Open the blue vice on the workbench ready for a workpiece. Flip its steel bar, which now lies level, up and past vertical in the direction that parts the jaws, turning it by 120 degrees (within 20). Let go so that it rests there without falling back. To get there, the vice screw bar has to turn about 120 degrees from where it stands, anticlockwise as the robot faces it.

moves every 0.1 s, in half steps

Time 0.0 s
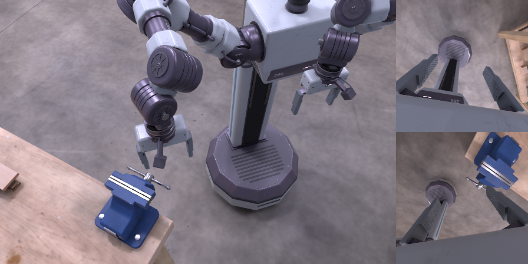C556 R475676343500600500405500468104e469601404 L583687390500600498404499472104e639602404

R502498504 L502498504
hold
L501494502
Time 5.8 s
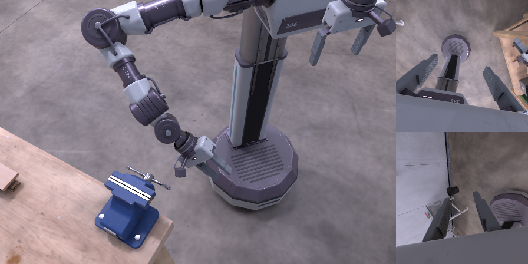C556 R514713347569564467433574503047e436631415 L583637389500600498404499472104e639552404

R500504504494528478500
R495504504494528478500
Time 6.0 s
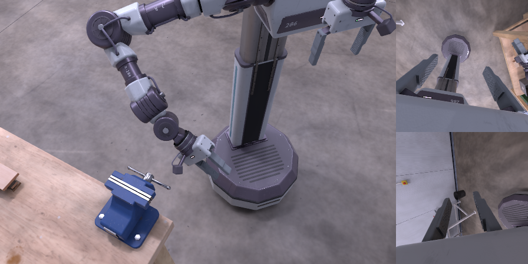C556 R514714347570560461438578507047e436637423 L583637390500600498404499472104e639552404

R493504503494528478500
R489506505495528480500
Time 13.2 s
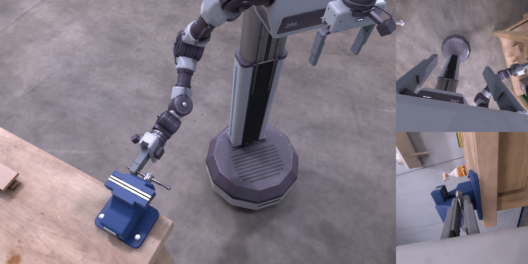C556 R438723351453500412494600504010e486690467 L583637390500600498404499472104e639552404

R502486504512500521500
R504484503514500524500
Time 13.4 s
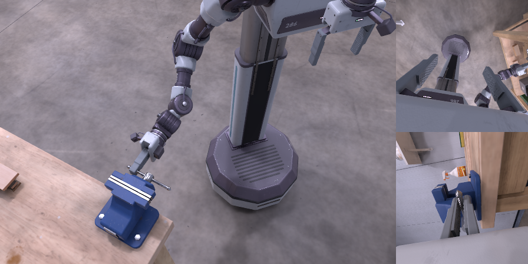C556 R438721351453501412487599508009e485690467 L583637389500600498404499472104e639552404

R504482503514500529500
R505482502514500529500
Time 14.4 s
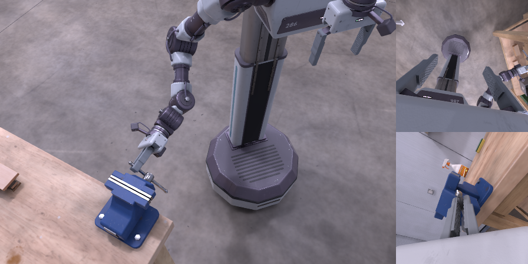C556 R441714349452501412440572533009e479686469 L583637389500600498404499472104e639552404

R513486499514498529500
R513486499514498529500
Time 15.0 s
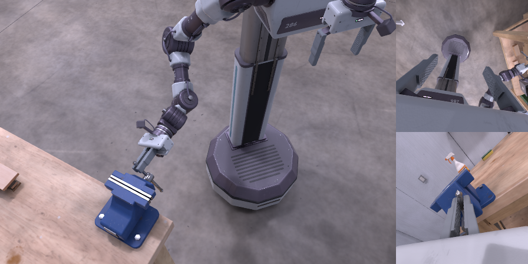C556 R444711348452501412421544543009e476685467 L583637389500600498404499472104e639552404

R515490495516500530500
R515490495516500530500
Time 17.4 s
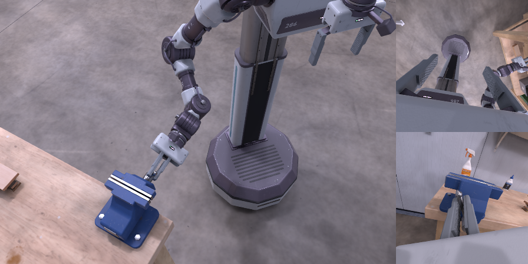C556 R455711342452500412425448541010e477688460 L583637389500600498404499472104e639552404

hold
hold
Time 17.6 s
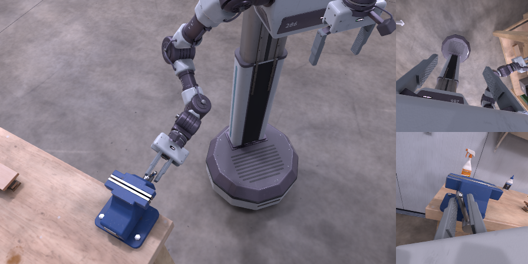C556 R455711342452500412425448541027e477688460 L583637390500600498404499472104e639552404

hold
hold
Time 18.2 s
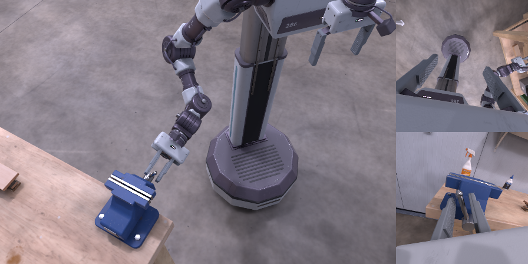C556 R456711344452500412425448541030e476688461 L583637389500600498404499472104e639552404

R519498535
R523498544
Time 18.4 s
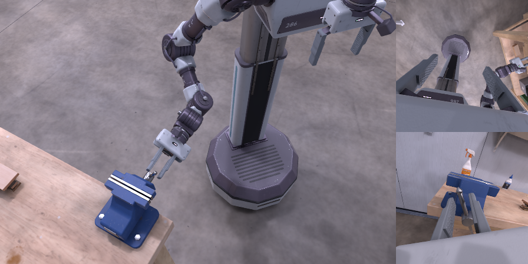C556 R458711347452500412425448541030e477687464 L583637389500600498404499472104e639552404

R527498549498500501540
R528496551498500501540
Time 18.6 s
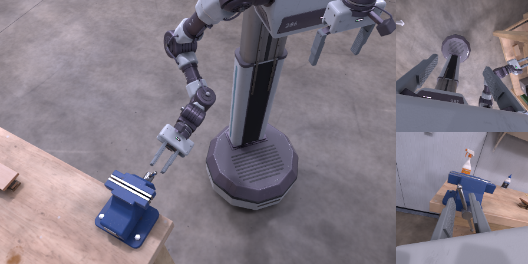C556 R460711351452500412425448541030e479686468 L583637390500600498404499472104e639552404

R528498551500500500540
R525498548500500500540
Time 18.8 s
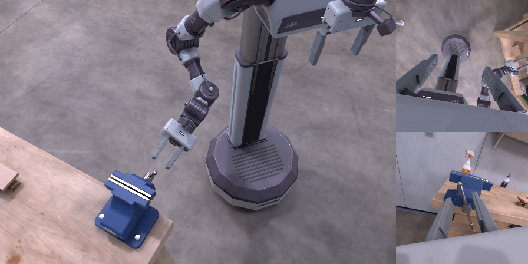C556 R463711357452500412425448541046e480685472 L583637390500600498404499472104e639552404

R521500541500500500540
R517498532498500501540
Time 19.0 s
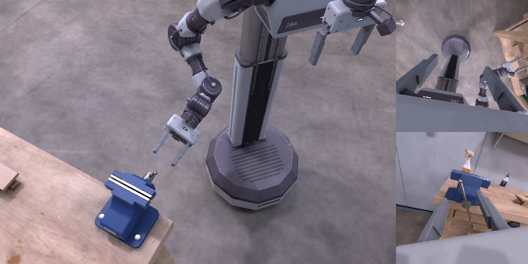C556 R465711361452501412425448541064e482684475 L583637390500600498404499472104e639552404

R513498523498500501540
R509498515
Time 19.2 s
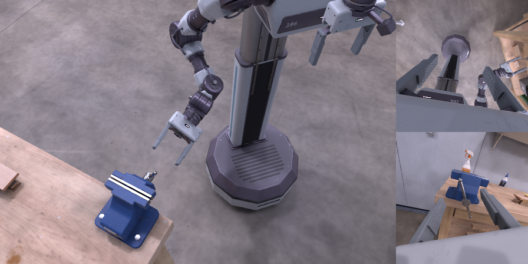C556 R467711363452500412425448541082e483684477 L583637390500600498404499472104e639552404

R505498511
hold
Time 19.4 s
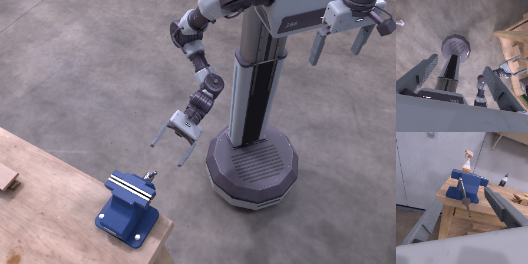C556 R467711364452500412425448541100e484684478 L583637389500600498404499472104e639552404

hold
hold
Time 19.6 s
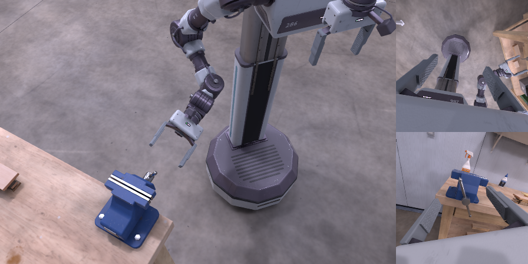C556 R467711364452500412425448541104e483683478 L583637390500600498404499472104e639552404

hold
hold
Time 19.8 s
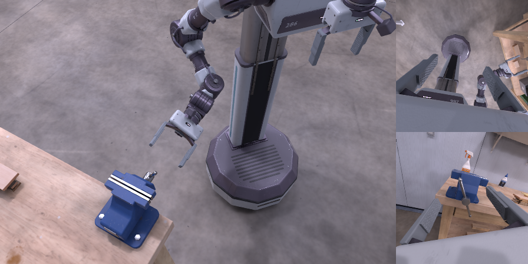C556 R467711364452500412425448541104e484683478 L583637390500600498404499472104e639552404

hold
hold
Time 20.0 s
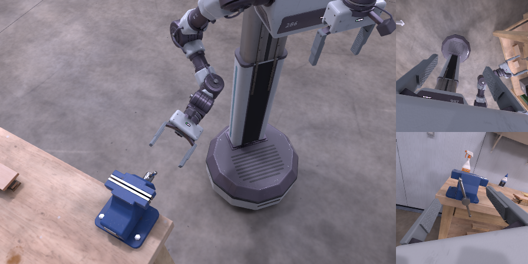C556 R467711364452500412425448541104e484683478 L583637390500600498404499472104e639552404

hold
hold
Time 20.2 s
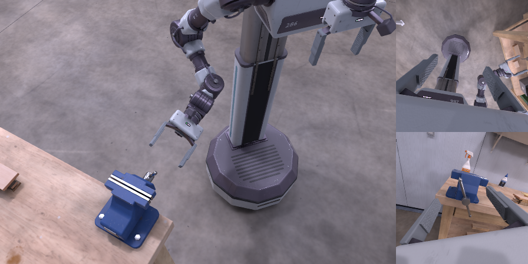C556 R467711364452500412425448541104e484683478 L583637390500600498404499472104e639552404

done
